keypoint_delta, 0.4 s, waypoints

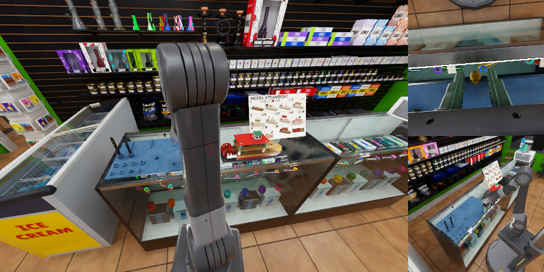R -43 558 482, 1 100 0, -99 1 -16, 31. Head 4 36. Camera 579, 0 59 81, 100 0 0

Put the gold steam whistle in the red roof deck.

R501499499476501497523501505 E501500
